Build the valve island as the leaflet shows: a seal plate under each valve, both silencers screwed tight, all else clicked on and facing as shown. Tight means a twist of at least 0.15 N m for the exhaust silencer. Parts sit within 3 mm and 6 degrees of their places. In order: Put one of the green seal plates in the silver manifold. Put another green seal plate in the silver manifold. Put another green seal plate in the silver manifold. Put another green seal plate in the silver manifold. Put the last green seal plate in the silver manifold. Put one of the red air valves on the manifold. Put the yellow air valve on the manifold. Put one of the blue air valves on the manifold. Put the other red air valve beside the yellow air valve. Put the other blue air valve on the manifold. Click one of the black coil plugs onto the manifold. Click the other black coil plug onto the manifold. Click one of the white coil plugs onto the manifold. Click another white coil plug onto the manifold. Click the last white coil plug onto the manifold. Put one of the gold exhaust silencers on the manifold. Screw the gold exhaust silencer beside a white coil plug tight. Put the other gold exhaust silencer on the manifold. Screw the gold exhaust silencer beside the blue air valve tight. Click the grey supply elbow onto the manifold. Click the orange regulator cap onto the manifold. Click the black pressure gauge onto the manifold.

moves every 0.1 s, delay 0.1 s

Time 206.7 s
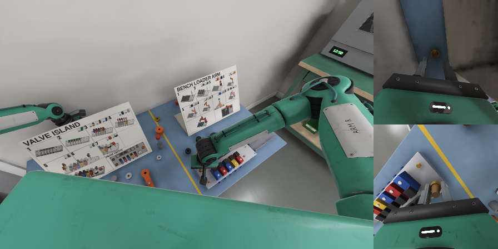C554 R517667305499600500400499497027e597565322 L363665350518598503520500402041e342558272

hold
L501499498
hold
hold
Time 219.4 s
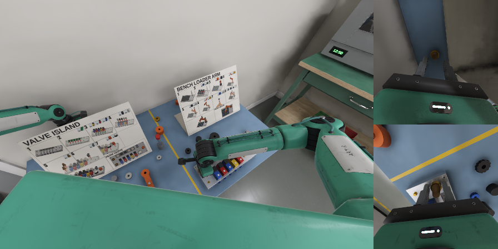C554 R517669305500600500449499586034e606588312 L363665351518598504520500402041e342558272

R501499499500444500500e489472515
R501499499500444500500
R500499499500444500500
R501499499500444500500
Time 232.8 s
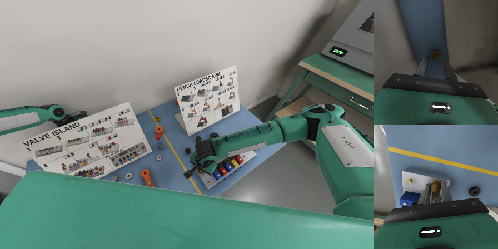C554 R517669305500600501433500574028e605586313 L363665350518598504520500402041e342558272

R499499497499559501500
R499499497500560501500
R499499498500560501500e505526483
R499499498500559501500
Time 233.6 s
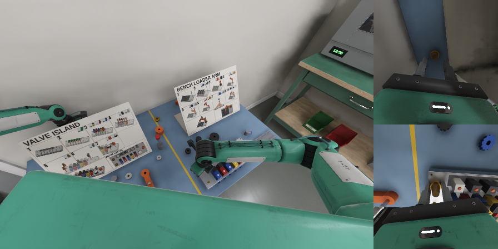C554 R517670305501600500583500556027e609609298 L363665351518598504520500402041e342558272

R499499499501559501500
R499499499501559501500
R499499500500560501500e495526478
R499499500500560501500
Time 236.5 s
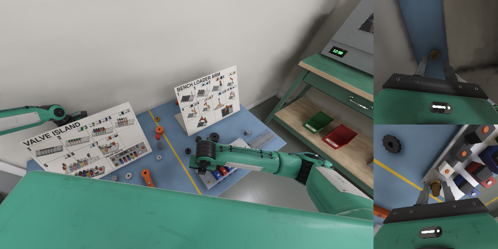C553 R517670305500600500600500504034e609617292 L363665351518598504520500402041e342558273

R501499500500449500500
R501499500500455500500
R501499499500466500483
R501499499500493500500
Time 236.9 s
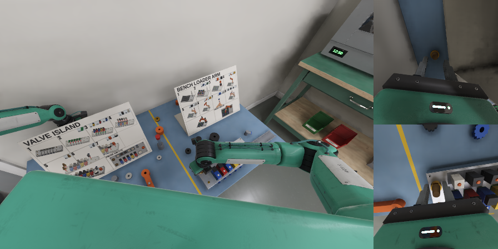C554 R517670305500600501577499564030e609609299 L363665351518598504520500402041e342558273

R500499498499521501500e500507495
R500499498499540501500
R500499498500548500500
R500500498500552500500
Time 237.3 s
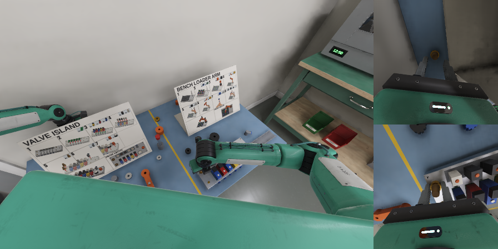C554 R517670305501600500598499522028e609614294 L363665351518598504520500402041e342558272

R500500498500553501500
R500500498500553501500e495522480
R499499498500553500500
R500499498500554500500
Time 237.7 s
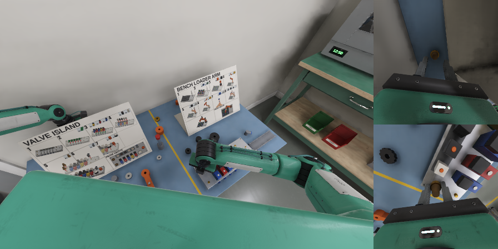C554 R517670305501600500586499449028e607624286 L363665351518598504520500402041e342558272

R500499499500552501500
R501500499501542501500e493517481
R501500499500530500500
R501500499500522499500
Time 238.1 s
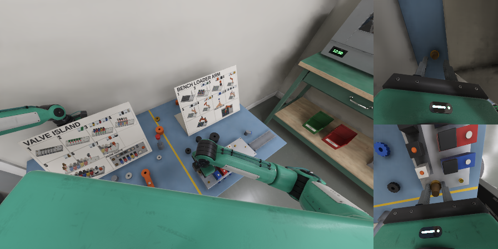C553 R517670305500600500541500409028e604631278 L363665351518598504520500402041e342558273

R501500499500517500500
R501500499500510500500
R501500499500504500500
hold
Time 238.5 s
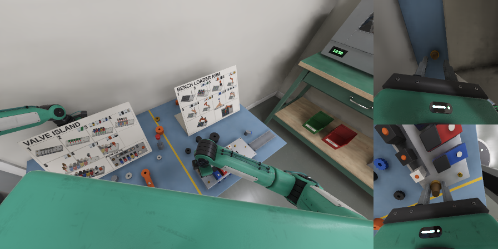C553 R517670305500600500526500403028e603633275 L363665351518598504520500402041e342558273

hold
R501500499500509500500
R501500499500516500500
R501500499500512500500
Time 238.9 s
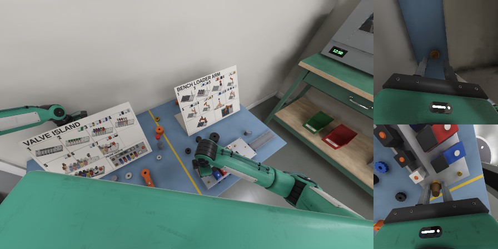C553 R517670305500600500515500401028e602635273 L363665351518598504520500402041e342558273

hold
hold
R501500499500508500500e498501499
R501500499500515500500
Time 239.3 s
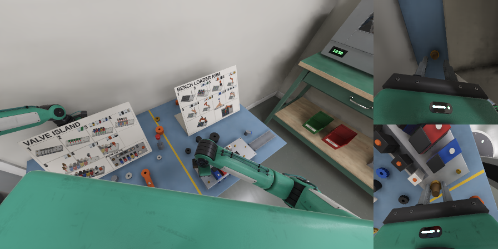C553 R517670306500600500507500400028e602636273 L363665351518598504520500402041e342558273

R500500499500511500500
R500500499500505500500
hold
hold
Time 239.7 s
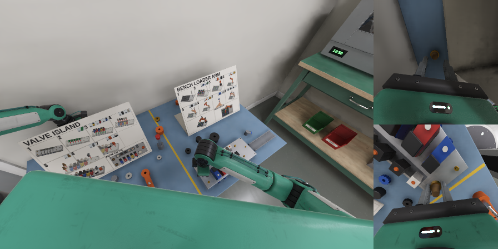C553 R517670306500600500498500400028e601637271 L363665351518598504520500402041e342558273

R500500498500501500514 L501489499500499500500
R500500498500501500505 L501479499500497501500
L501473498500496501500
L502470497499494501500
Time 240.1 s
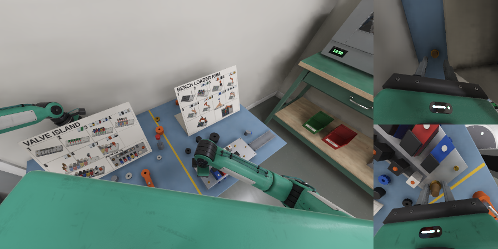C553 R517670305500600499497499400033e600637271 L363658351517598504523500403041e341557268

L501467498498491502500
R501497500 L501464498498488503500
R502489500 L502460496498483503500
R502481499 L502456495498478504500
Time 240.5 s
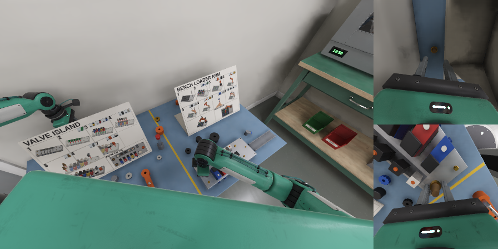C553 R517668305500600499497499400033e600637272 L364643350513599504541499409041e340556261

R501478499 L502451494498473506500
R501479500501500501500 L503446494498468507500
R505480504502500504500 L503443495500461507500
R512482510503500508503e520491498 L504443494501456507500
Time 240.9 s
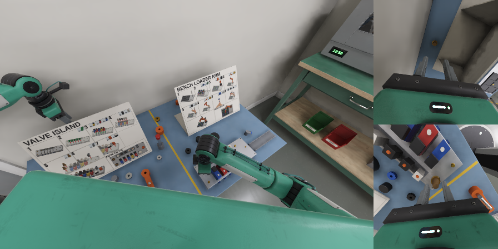C553 R518659306497600501497501400033e601636273 L364621348501600506578503438041e339556255

R524484519506500517500 L504448494503454506500
R534485528508500524500 L503454495505452505500e501501502
R540486533510500528500 L503463496507452504500e501502503
R543485536511500529500 L502471498509452502500e501501504
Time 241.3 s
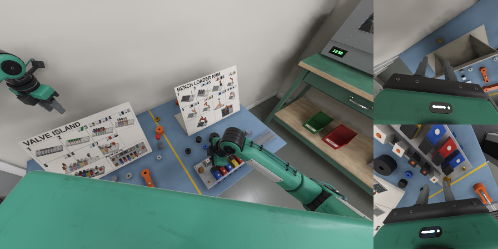C553 R530653317467594511495510401036e621629261 L365601346488599509599512503041e339557254

R546487539511501526500 L501481499511452500500e501500502
R548490542509502520500 L500491500512451498500e501500500
R549495540506503510500 L500501500511451496500e500500499
R549500538503504499500 L501509502511452495500
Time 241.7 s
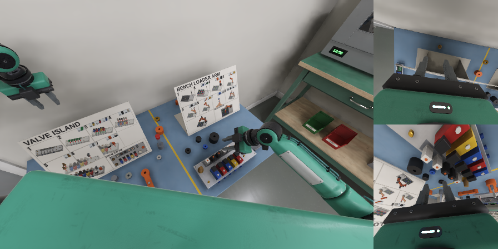C553 R550649335443579523489520403036e636620248 L365597347481597514572504569041e338557254

R549506535499505486500 L500518503509452496500
R550510535495506476500 L500526503506452496500
R552514535491507471500 L500535504502452497500
R551516534488507471500 L500543504499454498500
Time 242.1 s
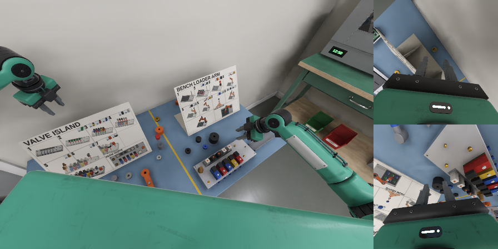C553 R568652349464591522487519403036e637616256 L365606348478597510518494598041e339556257

R547520532485506476500 L500548505497458500500
R540523528485506481500 L500550504496463502500
R528523519489504487500e486498524 L501548502496471503500e509497534
R517520510493503493500e489498518 L501545499497477503500
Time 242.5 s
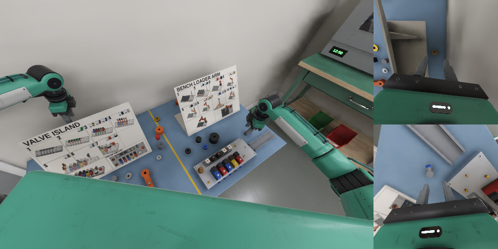C554 R588662362497600503482502402036e629612276 L365630350477597489456500590041e342554272

R509515502 L500539499498483503500
R504509500 L500537499498488502500
R501505499500500499500 L501533501499491501500
L501530501499493501500
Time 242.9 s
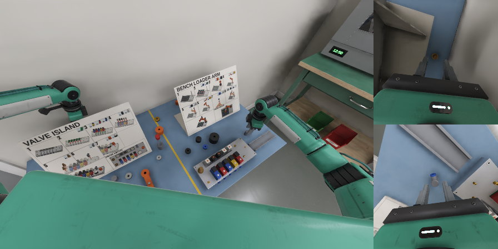C554 R590667363500600500480500402036e628612278 L364647351477595481438501579041e345556282

L501529501500496501500
L502528500500497501500
L502526499
L501523499500499500500
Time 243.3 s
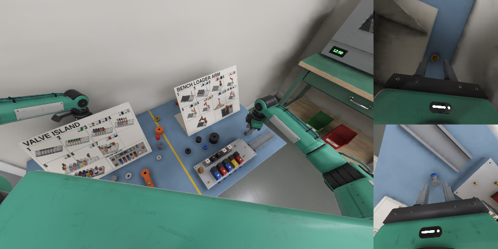C554 R590667363500600500480500402036e628612278 L365660351477595479434501575041e348559288

L500516499
L500509499
L501503499
hold
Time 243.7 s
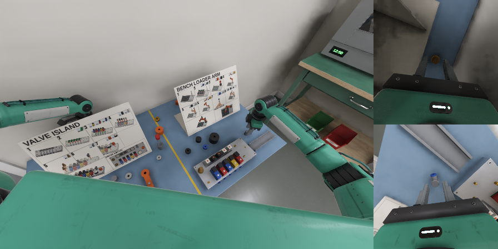C554 R590667363500600500480500402036e628612278 L364665351477595478434501575041e349560290

hold
hold
L498501498498500503500
L496505497496500506500
L498512498
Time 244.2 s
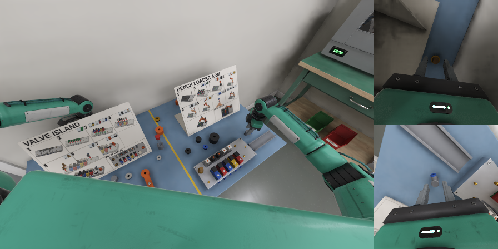C554 R590667363500600500480500402036e628612278 L364665351475594477434501575041e350560291

L500518499499500502500
L500520499e509505514
L501517499
L501511499500500500500
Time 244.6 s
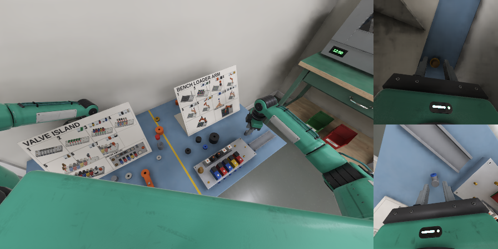C554 R590667363500600500480500402036e628612278 L363673351472592474434500575041e353563296

L501507499
hold
hold
L501498499500500500477
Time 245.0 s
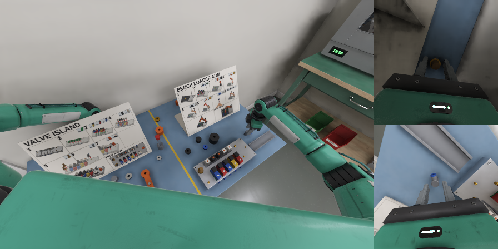C554 R590668363500600500480500402036e628612278 L363677351472592474434500575041e354565298

L501499498
hold
hold
hold
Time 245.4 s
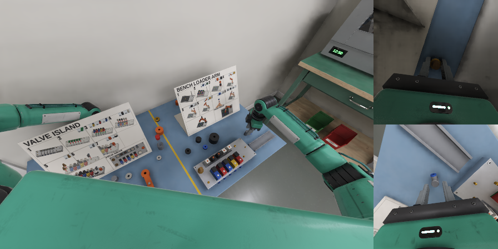C554 R590668363500600500480500402036e628612278 L363677351472592474434500575028e354565298

hold
L500490499
L500481498
L501473498
L502469498500501500500
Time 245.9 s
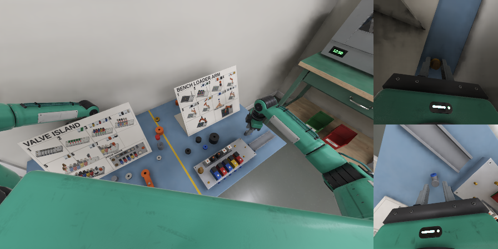C554 R590668363500600500480500402036e628612278 L363672350472592474434501575028e353563296

L502467498
L502467499500501500500
L502466499500501500500
L503464498500501499500
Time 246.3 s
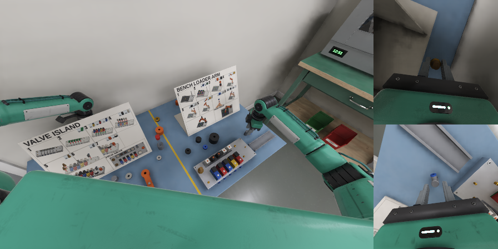C554 R590668363500600500480500402036e628612278 L364657350472593475435500576028e348558289

L504460498501502499500
L505456498501503499500
L507452497501505499500
Re500500502 L509448498501506499500e495490488
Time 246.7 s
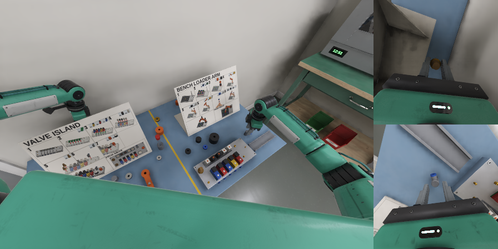C554 R590668363500600500480500402036e628612278 L366639350472594478439500579028e345555281

L514443498501509498500e496490488
L520440498502513497500e496493489
L527443498504518496500e497494490
L534450496505523495500
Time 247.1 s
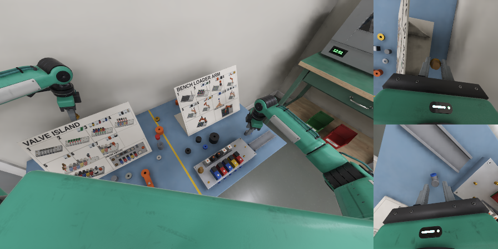C554 R590667363500600500480500402036e628612278 L374614349473596488455499589028e343552275

L543461493506530496500
L551472489507535497500
L557484486507536499500
L560495483506535500500
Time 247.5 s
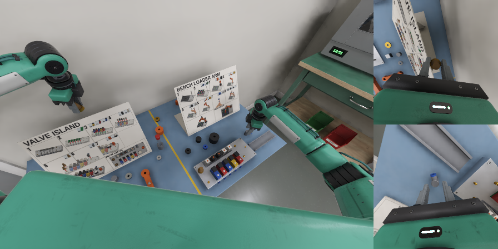C553 R590667363500600500480500402036e628612278 L394602346476597510502490600028e342551273

L561507481504532502500
L560516479501528503500e511492532
L557524477499524503500e518489541
L554529477497520503500
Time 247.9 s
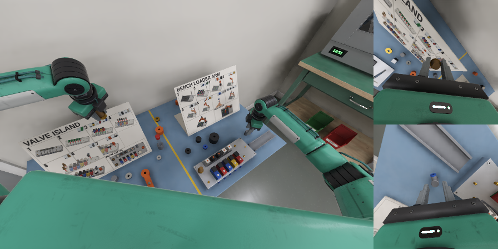C553 R590667364500600500480500402036e628612278 L419607337479595522543489589028e347548286

L552533475497517503500
L550535474497516503500
L549535474497515503500
L549535475497513502500e550511559
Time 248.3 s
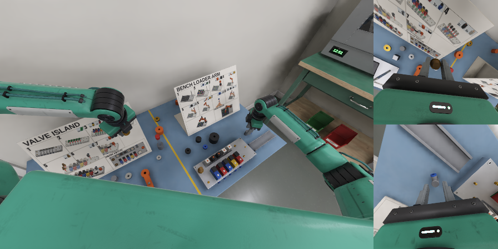C554 R590667363500600500480500402036e628612278 L440622327479595523564495577028e362549310

L549535477498512502500e558516557
Re498500502 L549533478500512502500e563523552
L549533476500511501500e567529544
R500499498 L549533475500510501500
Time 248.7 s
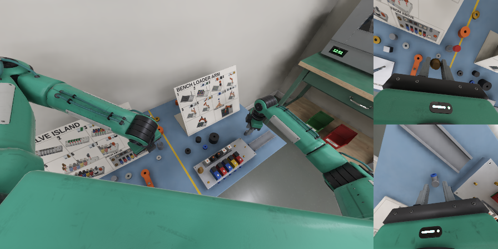C554 R590667363500600500480500402036e627612278 L461637318480595525576499565028e388558332

L549534476501510502500
L549535475502509501500e573539520
L547537476502509501500e569538511
L544539477502509501500e564538503
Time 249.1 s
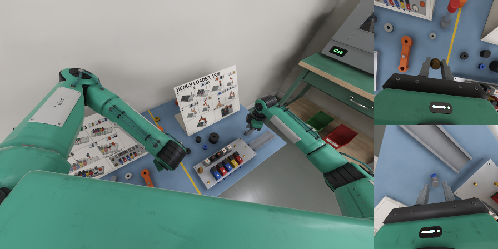C554 R590667363500600500480500402036e627612278 L482653308481594530584500553028e419575341

L539539479502508501500e555536497
L533537483501506501500
L522531489501504500500e523531490
L512525493e504530489
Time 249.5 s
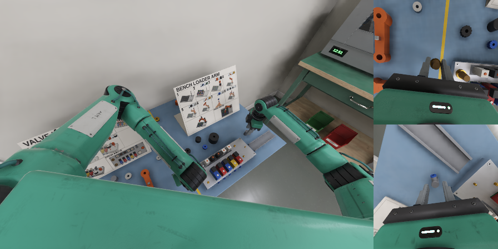C554 R589667363500600500480500402036e627612278 L496669301482592534589501546028e438590339

L503517497500501500500e497520492
L500509499500501500500
L500504500
hold
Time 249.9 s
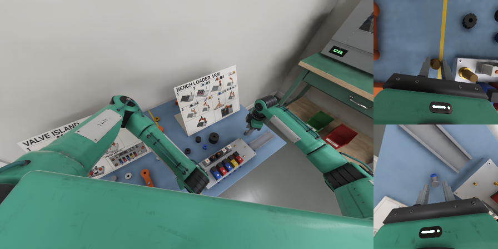C554 R590667363500600500480500402036e627612278 L498674300483592534590500544028e438596337

hold
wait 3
L498499499
L497500499
hold
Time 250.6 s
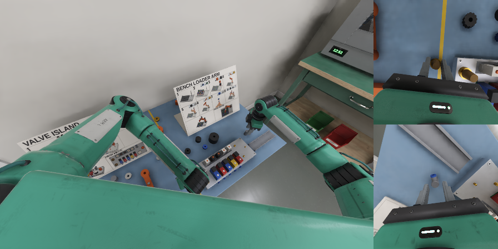C554 R589667363500600500480500402036e627612278 L498674300483592534590500544028e438596337

hold
hold
L499500500
L500503500
L500505500
